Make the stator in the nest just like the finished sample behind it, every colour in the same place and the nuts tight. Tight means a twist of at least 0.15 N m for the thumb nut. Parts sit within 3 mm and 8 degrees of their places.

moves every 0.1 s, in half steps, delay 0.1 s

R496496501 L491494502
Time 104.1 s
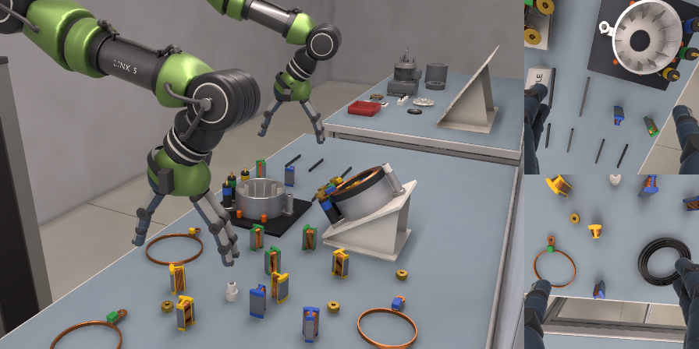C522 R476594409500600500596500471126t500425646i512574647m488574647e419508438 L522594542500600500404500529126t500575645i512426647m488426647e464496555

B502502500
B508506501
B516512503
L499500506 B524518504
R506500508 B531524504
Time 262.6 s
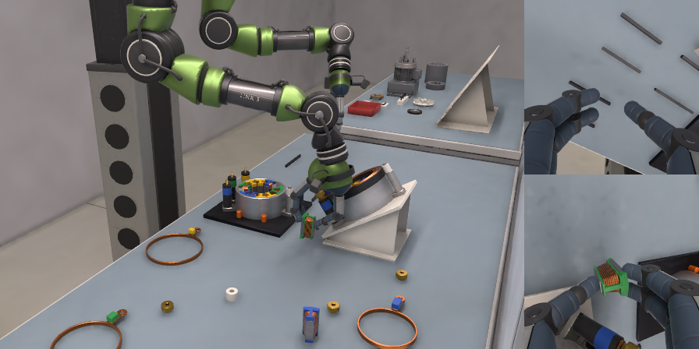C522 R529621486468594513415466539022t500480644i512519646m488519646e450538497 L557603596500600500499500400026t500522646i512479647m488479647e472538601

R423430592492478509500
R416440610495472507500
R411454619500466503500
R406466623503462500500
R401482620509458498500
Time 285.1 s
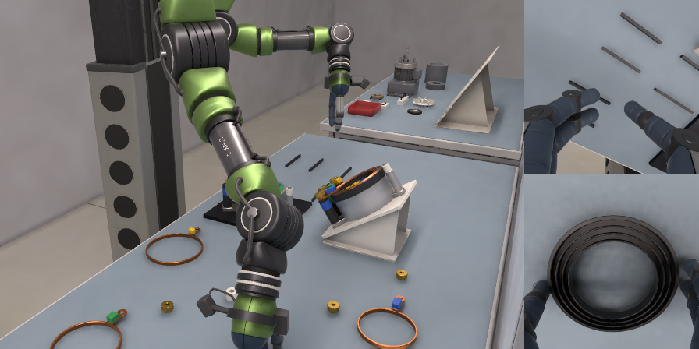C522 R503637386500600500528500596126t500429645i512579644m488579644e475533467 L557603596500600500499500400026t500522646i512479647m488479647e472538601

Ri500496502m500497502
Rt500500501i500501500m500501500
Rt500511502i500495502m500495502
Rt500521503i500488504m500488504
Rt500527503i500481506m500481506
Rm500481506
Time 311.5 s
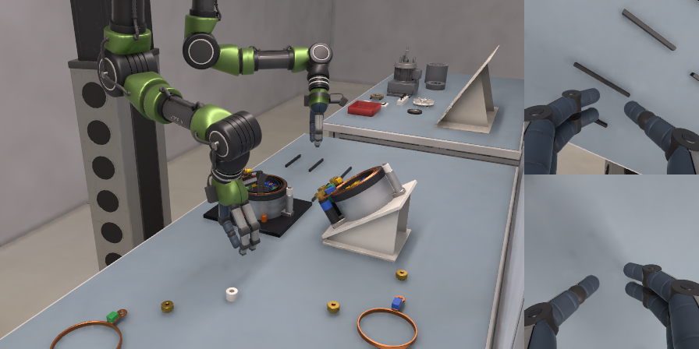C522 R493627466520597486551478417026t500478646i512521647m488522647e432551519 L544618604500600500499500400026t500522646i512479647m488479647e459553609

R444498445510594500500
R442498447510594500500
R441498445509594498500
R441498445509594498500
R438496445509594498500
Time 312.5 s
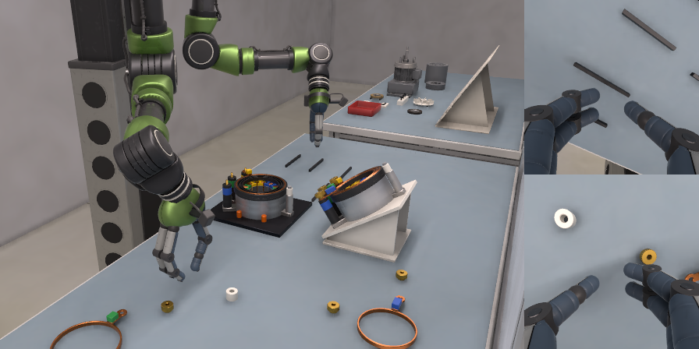C522 R469626443501599487429491430026t500478646i512521647m488522647e445552522 L544618604500600500499500400026t500522646i512479647m488479647e459553609

R432494444509594495500
R429494444509594495500
R429494444506594495500
R428494445506592495500
R429494446506590495500
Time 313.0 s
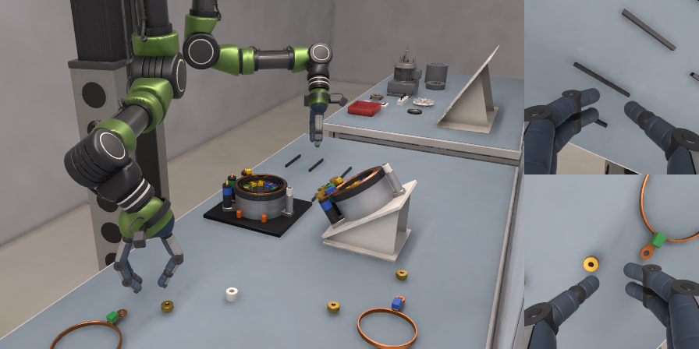C522 R455625431498600494401497490026t500478646i512521647m488522647e449553516 L544618604500600500499500400026t500522646i512479647m488479647e459553609

R434498453506580495500
R447504463506566495500
R463508473503544498500
R478508485502526499500
hold
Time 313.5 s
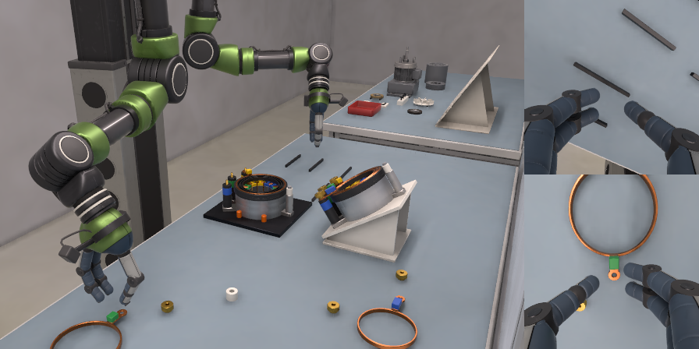C522 R443625422500600500409500542026t500478646i512521647m488522647e449553511 L543618604500600500499500400026t500522646i512479647m488479647e459553609

R494502499
hold
R498500501
hold
hold
R501516502
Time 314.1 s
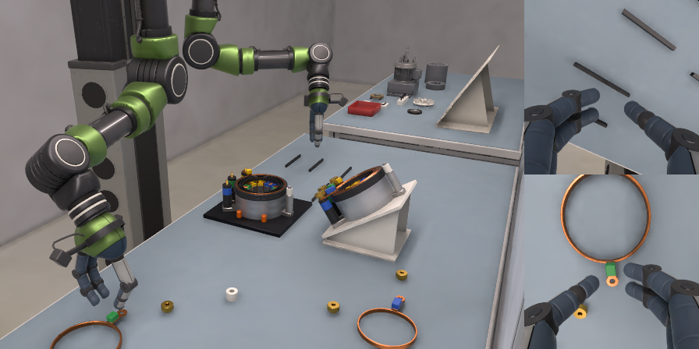C522 R441626421500600500411500546026t500478646i512521647m488522647e449553510 L544618604500600500499500400026t500522646i512479647m488479647e459553609

R501532502
R501540502
R500538500
R500530500
R498522501
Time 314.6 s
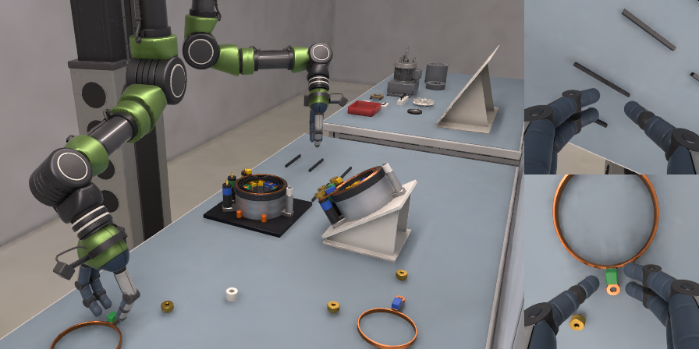C522 R442632421500600500411500546026t500478646i512521647m488522647e449554509 L544618604500600500499500400026t500522646i512479647m488479647e459553609

R498514501
hold
hold
Rt500505500i500496500m500495500
Rm500494500
Rt500505500m500494500
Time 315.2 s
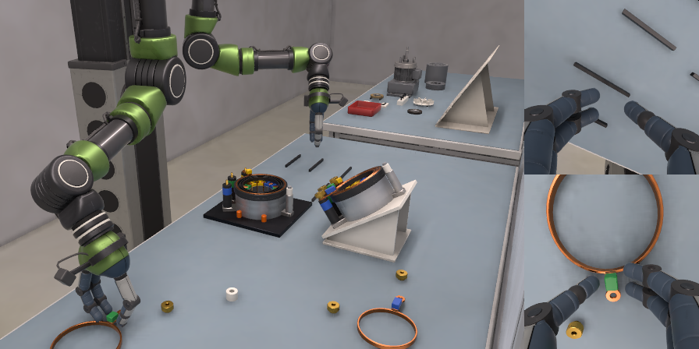C522 R442635421500600500411500546025t500479646i512521646m488521647e449554508 L543618604500600500499500400026t500522646i512479647m488479647e459553609

Rt500506500i500496501m500494500
Rt500505500i500496501m500494500
Rt500506499i500495500m500494499
Rt500500499i500500499m500494499
Rt500504499i500497499m500497499
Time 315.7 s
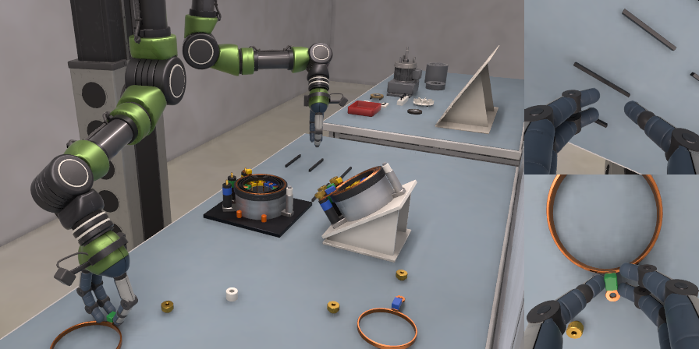C522 R442634421500600500411500546012t500486646i512517647m488512647e449554509 L543618604500600500499500400026t500522646i512479647m488479647e459553609

Rt500509497i500493498m500494498
Rt500514494i500490497m500491496
Rt500514494m500489495
Rt500511496m500490496
Rt500508497i500496499m500491497
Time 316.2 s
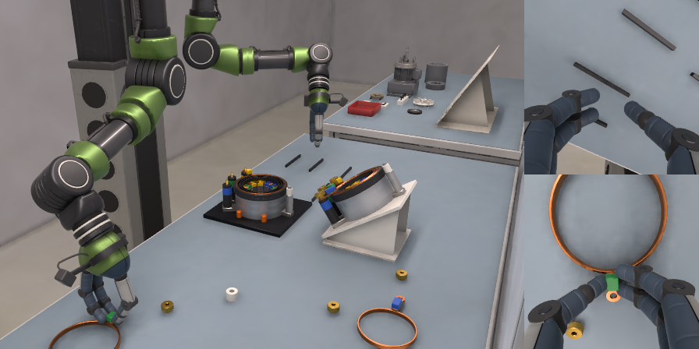C522 R442635421500600500411500546007t500488645i512512646m488512647e449554508 L544618604500600500499500400026t500522646i512479647m488479647e459553609

hold
hold
R498496501
R498490501
R501476502500498500500
R504462505
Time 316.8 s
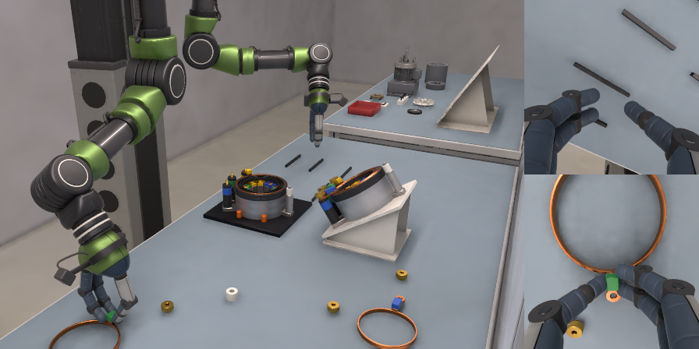C522 R442634421500600500411500546007t500488645i512513646m488512647e449554509 L544618604500600500499500400026t500522646i512479647m488479647e459553609

R518454516502492503500
R537450530505484506500i500494498m500490496
R566454554509470511500t500510496i500493497
R588458578514458514500t500511495m500488495
R604462596517450518500t500512495i500493497
